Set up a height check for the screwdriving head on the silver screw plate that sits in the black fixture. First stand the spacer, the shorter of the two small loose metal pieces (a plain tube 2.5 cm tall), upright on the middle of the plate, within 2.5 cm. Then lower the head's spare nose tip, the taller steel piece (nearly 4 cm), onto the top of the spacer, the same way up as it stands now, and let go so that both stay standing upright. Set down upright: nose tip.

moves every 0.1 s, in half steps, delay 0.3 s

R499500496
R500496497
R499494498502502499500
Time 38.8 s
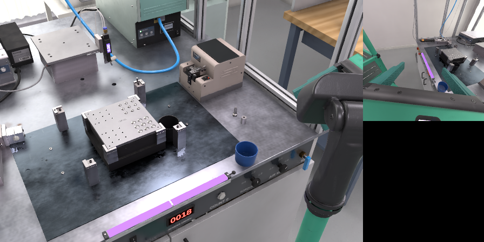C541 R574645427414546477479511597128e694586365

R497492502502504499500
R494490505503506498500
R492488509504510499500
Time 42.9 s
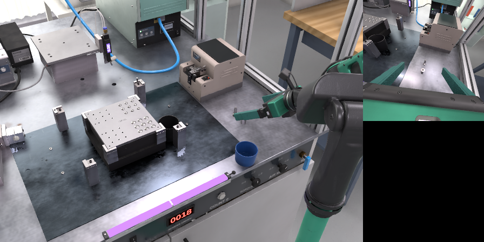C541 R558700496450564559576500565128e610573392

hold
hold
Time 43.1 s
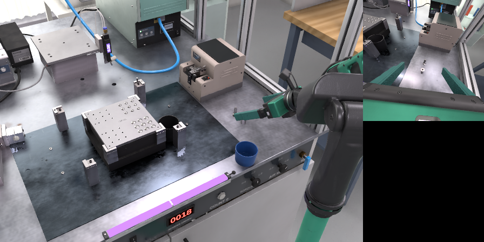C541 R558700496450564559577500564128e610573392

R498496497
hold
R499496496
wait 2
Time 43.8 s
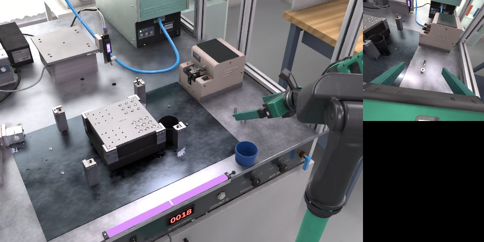C541 R558700496450564559577500564128e610573392

R492520506503500500460
R489536512
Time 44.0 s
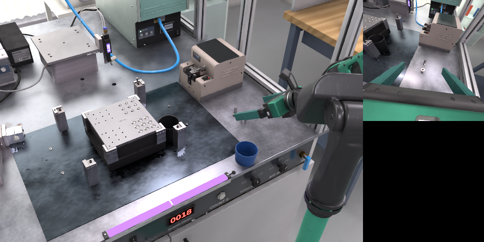C541 R558700496450564559577500564128e610573392

R487548516500500500460
R484552518500500500460
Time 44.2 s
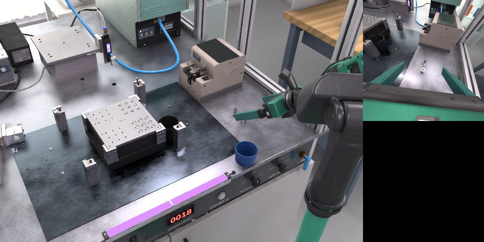C541 R557701497450564559577500564128e609574393

R486546514500500500470
R487536510
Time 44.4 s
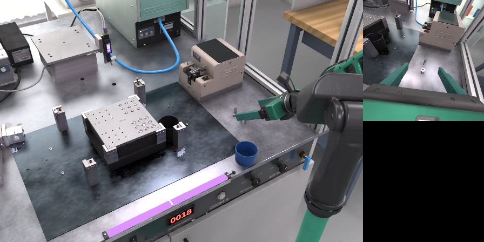C541 R557704498450563559577500564088e608575396

R491524507
R494512502
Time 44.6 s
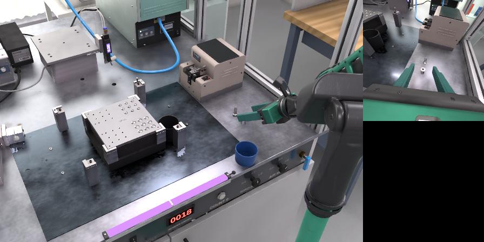C541 R555710500450564559577500564048e605579401

hold
hold
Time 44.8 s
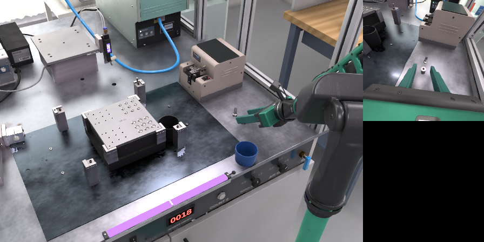C541 R554714501450564559576500564046e604581405

hold
R500498497500500500460
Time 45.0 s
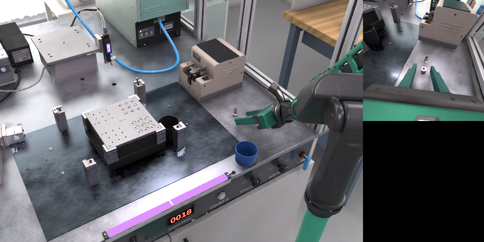C541 R553716502450564559576500564046e603582407

R500498497500500500460
R502498499500500500460
hold
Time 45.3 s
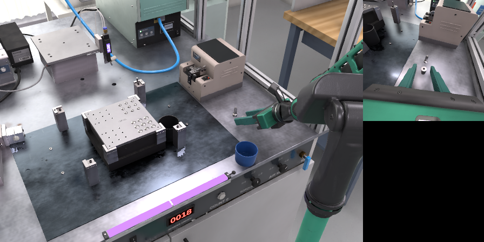C541 R553716502450564559576500564046e603582407

R499498498500500500469
hold
R496488498
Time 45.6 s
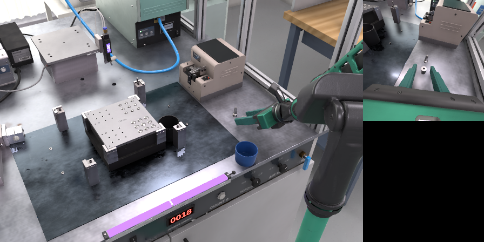C541 R553716502450564559576500564031e603582407

R495470497
R478450492501498502500
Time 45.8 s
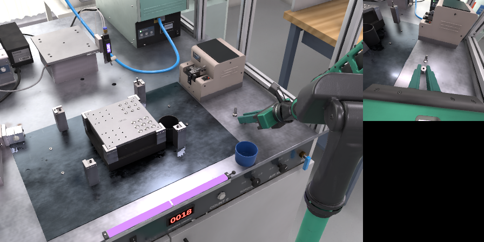C541 R553716502450564559576500564017e603582407

R453436486500494500500
R427428482502490499500
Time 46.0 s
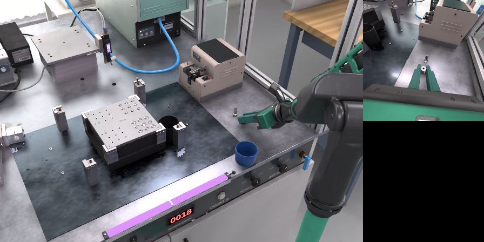C541 R553715502450564559576500564017e603582407

R411424478502484499500
R402428473500478500500
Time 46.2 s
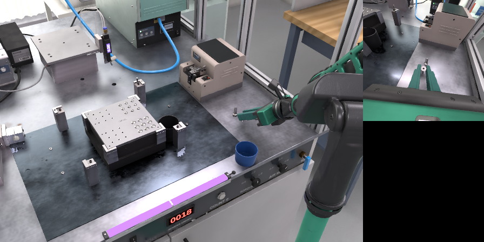C541 R552711501450563559576500565017e604580403

R399434473500474500500e484504500
R392442471500472500500
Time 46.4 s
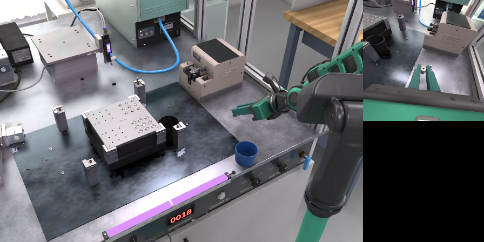C541 R545704500448563557574500567017e604577398

R390448470500472500500
R388458472500472500500
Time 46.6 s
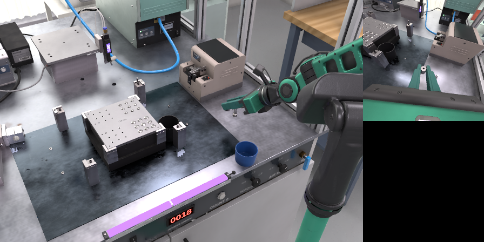C541 R535696498444563553569500573017e604575394

R383466468501472502500
R381478466501472502500
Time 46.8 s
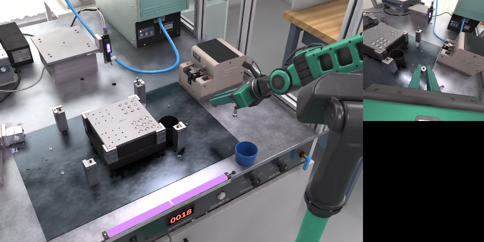C541 R524690495439564548561500579015e602575392

R384486467500472500500
R380492468500472500500e450544553
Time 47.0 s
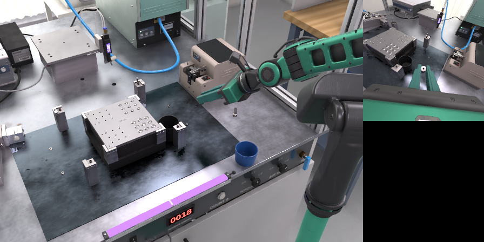C541 R513686492435564541553499584016e600576393

R380494468498474501500e444550552
R383498468500478503500
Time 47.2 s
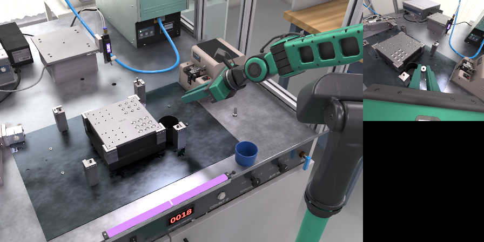C541 R501684489431563535545499589016e597577395

R384502470501484502500
R390510470501488502500
